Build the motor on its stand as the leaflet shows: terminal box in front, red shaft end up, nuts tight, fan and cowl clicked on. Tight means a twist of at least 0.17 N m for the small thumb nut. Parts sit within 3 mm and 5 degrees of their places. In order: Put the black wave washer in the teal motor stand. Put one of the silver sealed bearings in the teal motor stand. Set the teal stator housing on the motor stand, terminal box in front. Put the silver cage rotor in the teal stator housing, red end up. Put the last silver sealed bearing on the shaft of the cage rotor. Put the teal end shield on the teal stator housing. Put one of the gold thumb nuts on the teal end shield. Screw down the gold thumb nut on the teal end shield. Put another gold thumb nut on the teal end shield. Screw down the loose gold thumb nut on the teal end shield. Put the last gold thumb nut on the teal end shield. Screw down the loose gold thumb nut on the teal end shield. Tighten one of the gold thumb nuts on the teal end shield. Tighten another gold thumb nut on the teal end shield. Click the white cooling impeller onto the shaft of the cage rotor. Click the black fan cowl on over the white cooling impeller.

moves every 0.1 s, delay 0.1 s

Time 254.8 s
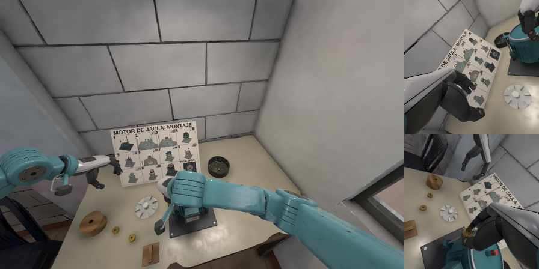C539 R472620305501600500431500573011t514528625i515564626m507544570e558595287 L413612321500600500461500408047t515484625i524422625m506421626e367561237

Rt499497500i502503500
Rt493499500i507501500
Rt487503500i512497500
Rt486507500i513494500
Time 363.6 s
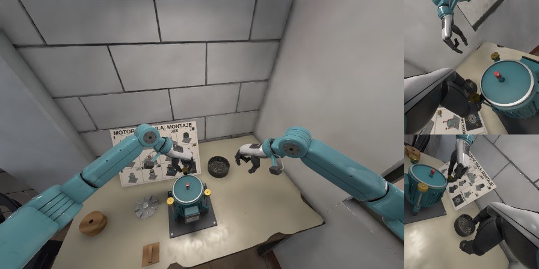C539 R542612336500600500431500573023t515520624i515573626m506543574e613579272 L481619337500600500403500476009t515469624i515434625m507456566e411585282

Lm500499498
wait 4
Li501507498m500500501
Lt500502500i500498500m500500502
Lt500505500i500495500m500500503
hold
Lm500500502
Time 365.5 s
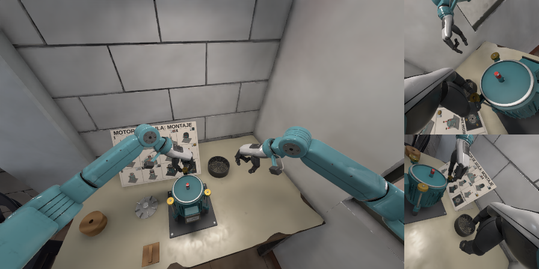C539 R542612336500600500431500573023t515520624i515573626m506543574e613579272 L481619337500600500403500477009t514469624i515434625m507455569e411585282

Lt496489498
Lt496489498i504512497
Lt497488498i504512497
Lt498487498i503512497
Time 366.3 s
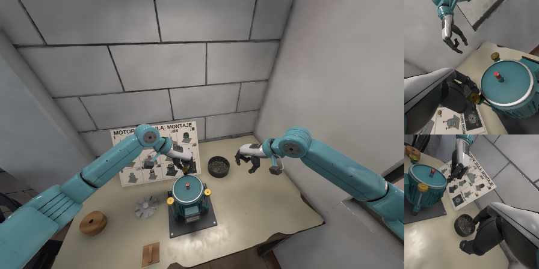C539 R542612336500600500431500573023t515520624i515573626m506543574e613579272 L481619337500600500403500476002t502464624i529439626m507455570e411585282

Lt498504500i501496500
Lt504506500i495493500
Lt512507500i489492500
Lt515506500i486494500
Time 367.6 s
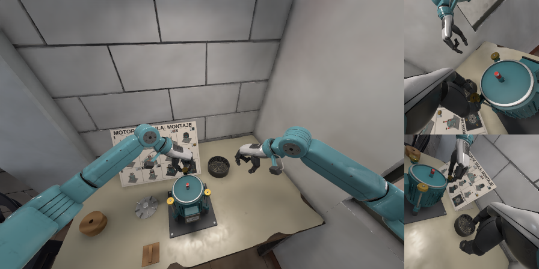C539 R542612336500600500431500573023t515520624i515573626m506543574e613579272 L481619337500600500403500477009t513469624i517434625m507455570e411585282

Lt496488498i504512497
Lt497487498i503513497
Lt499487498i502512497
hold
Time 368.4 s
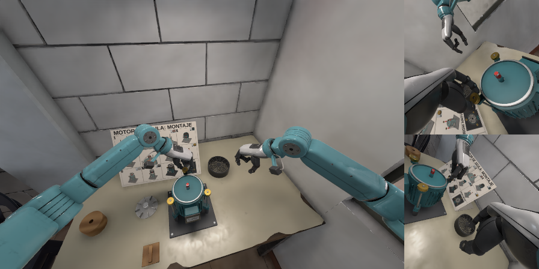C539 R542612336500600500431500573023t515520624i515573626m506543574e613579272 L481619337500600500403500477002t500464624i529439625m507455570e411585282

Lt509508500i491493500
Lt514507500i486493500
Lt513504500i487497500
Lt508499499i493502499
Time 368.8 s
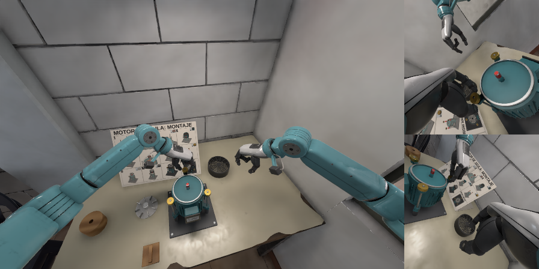C539 R542612336500600500431500573023t515520624i515573626m506543574e613579272 L481619337500600500403500477013t507472624i522431625m507455570e411585282

Lt504492499i498508499
Lt502489498i501512498
Lt499490498i502511498
Lt498491498
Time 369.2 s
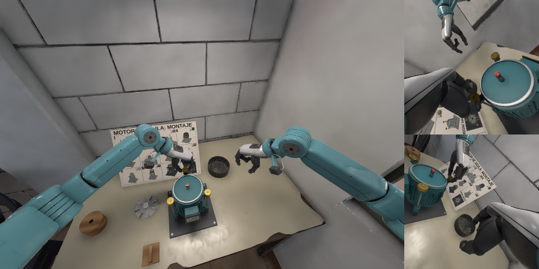C539 R542612336500600500431500573023t515520624i515573626m506543574e613579272 L481619337500600500403500477010t515469623i515434625m507455570e411585282

Lt498491498i503510498
Lt497490498i504510498
Lt496489498i505511498
Lt496488498i505512497
Lt497487498
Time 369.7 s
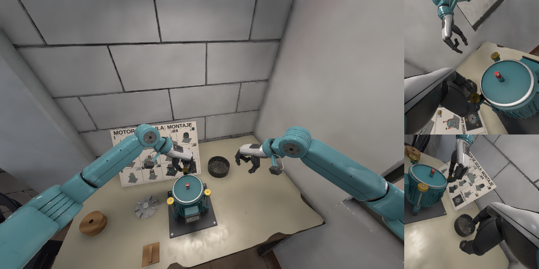C539 R542612336500600500431500573023t515520624i515573626m506543574e613579272 L481619337500600500403500476008t511468624i520435626m507455570e411585282

Lt498487498i502512497
Lt500488498i500512497
Lt497498500i503503500
Lt496501500i504499500
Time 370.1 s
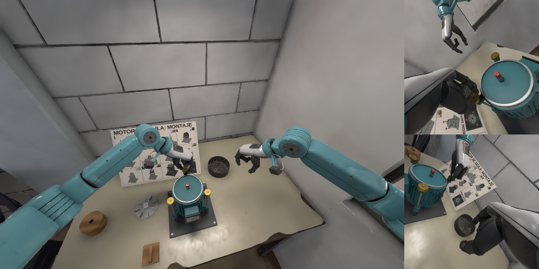C539 R542612336500600500431500573023t515520624i515573626m506543574e613579272 L481619337500600500403500477002t503464624i527439625m507455570e411585282

Lt495503500i504498500
Lt499504500i500496500
Lt506507500i494493500
Lt513508500i488493500
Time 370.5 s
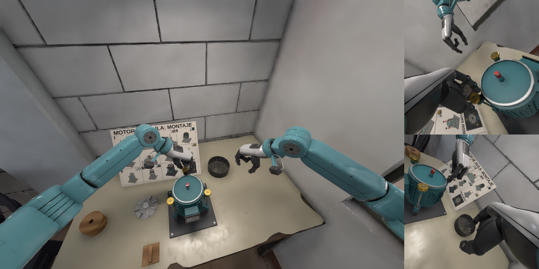C539 R542612336500600500431500573023t515520624i515573626m506543574e613579272 L481619337500600500403500476005t498466624i530437626m507455570e411585282

Lt515506500i487495500
Lt510501499i491500499
Lt505495499i496506499
Lt502490498i500511498
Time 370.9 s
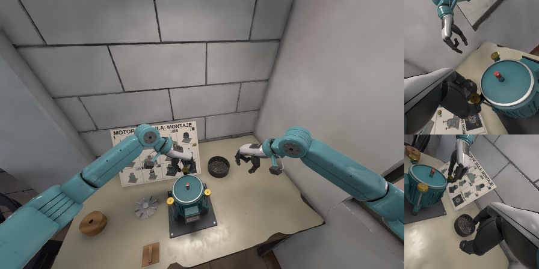C539 R542612336500600500431500573023t515520624i515573626m506543574e613579272 L481619337500600500403500477015t514473624i516430625m507455570e411585282

Lt501489498i501511498
Lt499491498
Lt498491498i503510498
Lt497490498i504510498
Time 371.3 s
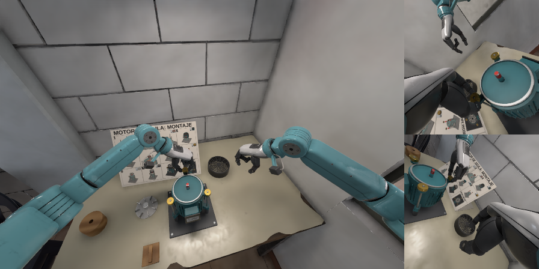C539 R542612336500600500431500573023t515520624i515573626m506543574e613579272 L481619337500600500403500477009t514469623i515434625m507455570e411585282

Lt496490498i504511498
Lt496489498i504511497
Lt496488498i504512497
Lt497487498i503512497
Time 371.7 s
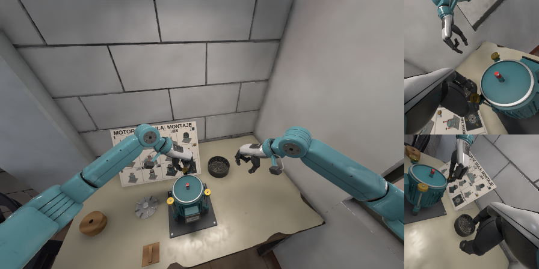C539 R542612336500600500431500573023t515520624i515573626m506543574e613579272 L481619337500600500403500477007t509468624i522435626m507455570e411585282

Lt499487498i502512497
Lt501488498i500512497
Lt496500500i503501500
Lt495503500i504498500
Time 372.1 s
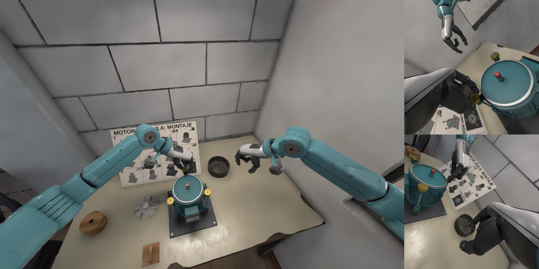C539 R542612336500600500431500573023t515520624i515573626m506543574e613579272 L481619337500600500403500476001t502463624i528440625m507455570e411585282

Lt497504500i502496500
Lt503506500i497494500
Lt510508500i490493500
Lt514507500i486494500
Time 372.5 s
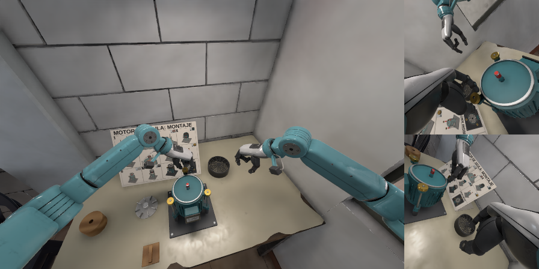C539 R542612336500600500431500573023t515520624i515573626m506543574e613579272 L481619337500600500403500477008t501468624i528434625m507455570e411585282

Lt512504500i489497500
Lt507497499i494503499
Lt504491499i499509499
Lt502488498i501512498
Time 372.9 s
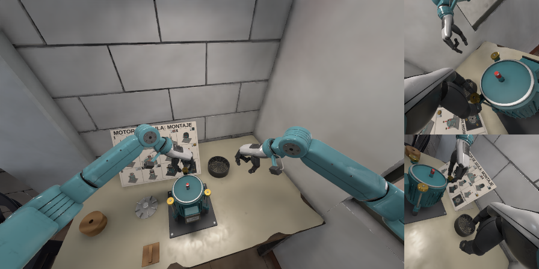C539 R542612336500600500431500573023t515520624i515573626m506543574e613579272 L481619337500600500403500477012t515471623i515432625m507455570e411585282

Lt499490498i502511498
Lt498491498
Lt497491498i503510498
Lt497490498i504510498
Lt496489498i505511498
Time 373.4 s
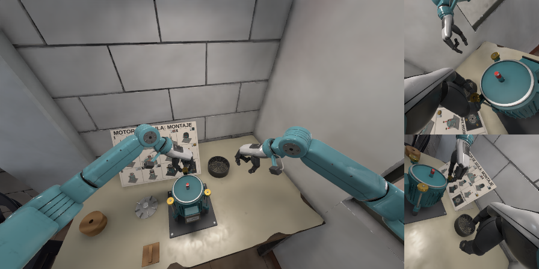C539 R542612336500600500431500573023t515520624i515573626m506543574e613579272 L481619337500600500403500477009t513469624i517434625m507455570e411585282

Lt496488498i504512497
Lt497487498i503512497
Li502512497
Lt500488498i500512497
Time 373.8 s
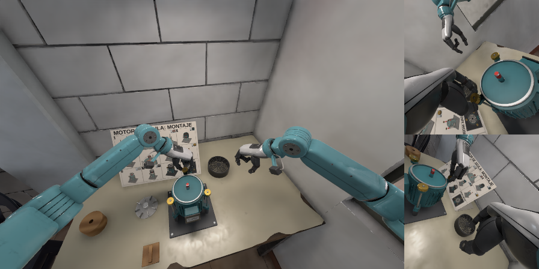C539 R542612336500600500431500573023t515520624i515573626m506543574e613579272 L481619337500600500403500476006t506466624i524436626m507455570e411585282

Lt497499500i503502500
Lt495502500i504499500
Lt496503500i504498500
Lt500505500i499495500
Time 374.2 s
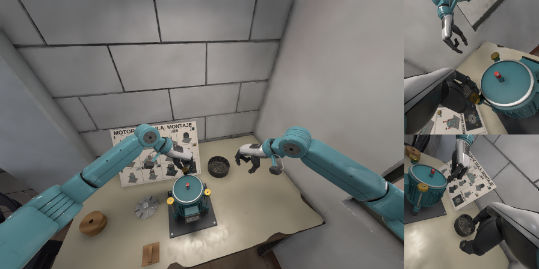C539 R542612336500600500431500573023t515520624i515573626m506543574e613579272 L481619337500600500403500476003t501465624i529439626m507455570e411585282

Lt508507500i493493500
Lt513507500i487493500
Lt514506500i487495500
Lt509500499i492501499
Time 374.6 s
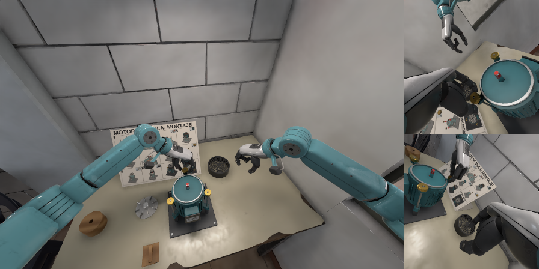C539 R542612336500600500431500573023t515520624i515573626m506543574e613579272 L481619337500600500403500477013t506471624i523431626m507455570e411585282

Lt505493499i497507499
Lt502488498i500512498
Lt499489498i501511498
Lt498491498i502510498
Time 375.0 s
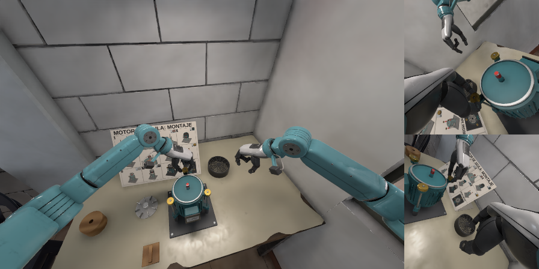C539 R542612336500600500431500573023t515520624i515573626m506543574e613579272 L481619337500600500403500477010t515469624i515434625m507455570e411585282

Lt498491498i503510498
Lt497490498i504510498
Lt496489497i504511497
Lt496488498i505511497
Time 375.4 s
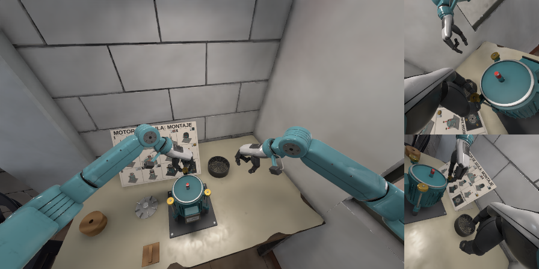C539 R542612336500600500431500573023t515520624i515573626m506543574e613579272 L481619337500600500403500477009t513469624i518434626m507455570e411585282

Lt496488498i504512497
Lt498487498i503512497
Lt499487498i501512497
Lt497497500i503503500
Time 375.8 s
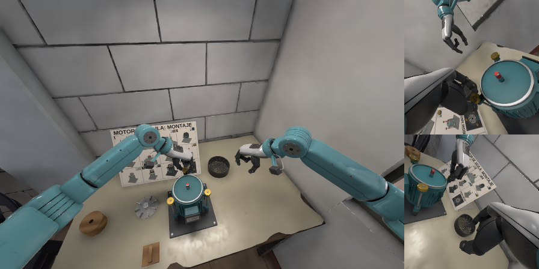C539 R542612336500600500431500573023t515520624i515573626m506543574e613579272 L481619337500600500403500476004t505466624i525437625m507455570e411585282

Lt496500500i504500500
Lt496502500i504499500
L500501500t498504500i501497500
Lt504507500i495494500
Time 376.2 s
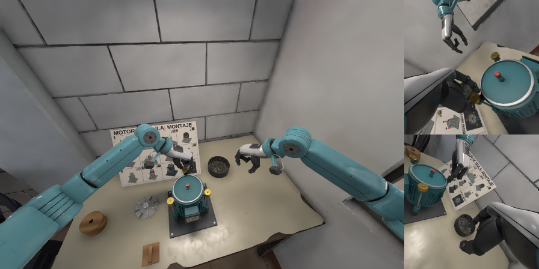C539 R542612336500600500431500573023t515520624i515573626m506543574e613579272 L481619337500600500403500476003t500465624i531438626m507455570e411585282

Lt511508500i488492500
Lt515507500i486494500
Lt512502499i490499499
Lt506496499i495505499
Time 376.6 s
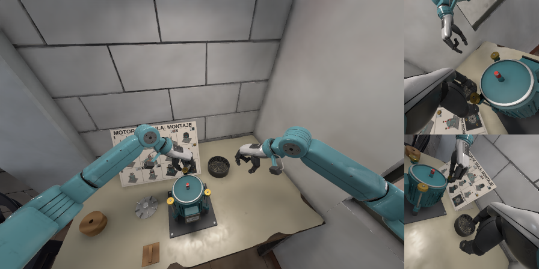C539 R542612336500600500431500573023t515520624i515573626m506543574e613579272 L481619337500600500403500477015t509472624i520430626m507455570e411585282

Lt502490498i499510498
Lt501488498i501512498
Lt499491498
Lt498491498i503510498
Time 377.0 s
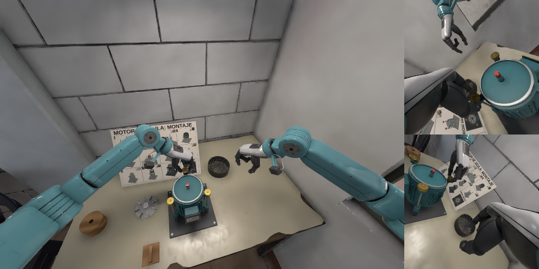C539 R542612336500600500431500573023t515520624i515573626m506543574e613579272 L481619337500600500403500477009t515469623i515434625m507455570e411585282

Lt497491498i504510498
Lt496490498i505510498
Lt496489498i505511498
Lt496488498i504511497
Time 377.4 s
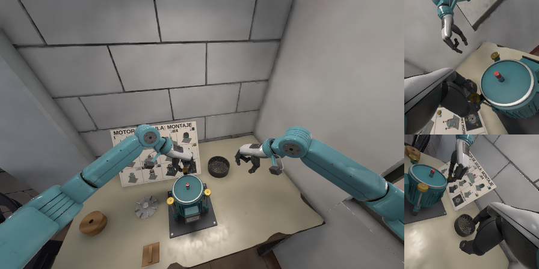C539 R542612336500600500431500573023t515520624i515573626m506543574e613579272 L481619337500600500403500476008t512468624i519435626m507455570e411585282

Lt497487498i502512497
Li501512497
Lt501488498
Lt496499500i503501500
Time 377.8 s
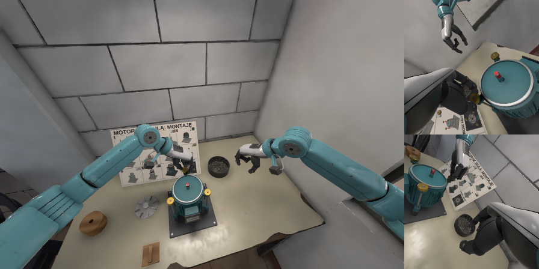C539 R542612336500600500431500573023t515520624i515573626m506543574e613579272 L481619337500600500403500477003t504465624i526438626m507455570e411585282

Lt495502500i505498500
Lt496503500
Lt502506500i499495500
Lt509508500i491493500
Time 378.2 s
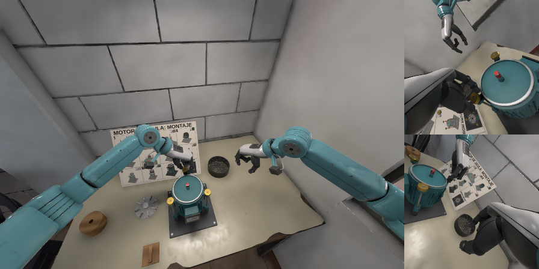C539 R542612336500600500431500573023t515520624i515573626m506543574e613579272 L481619337500600500403500476004t499465624i531438626m507455570e411585282

Lt514508500i486493500
Lt513504500i487497500
Lt508499499i493502499
Lt504492499i498508499
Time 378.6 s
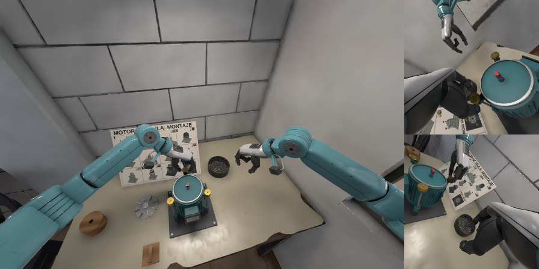C539 R542612336500600500431500573023t515520624i515573626m506543574e613579272 L481619337500600500403500477015t512473624i518430626m507455570e411585282

Lt501488498i500512498
Lt498490498i501511498
Li502510498
Lt497491498i503510498
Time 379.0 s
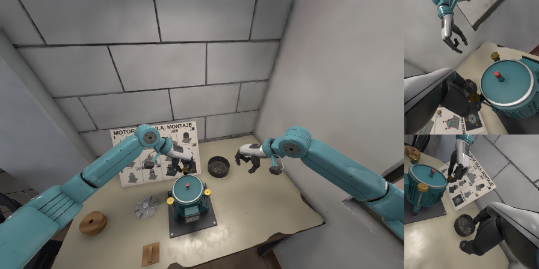C539 R542612336500600500431500573023t515520624i515573626m506543574e613579272 L481619337500600500403500477009t515469624i515434625m507455570e411585282

Lt497490498i504510498
Lt496489497i505511497
Lt496488498i505511497
Lt497488498i504512497
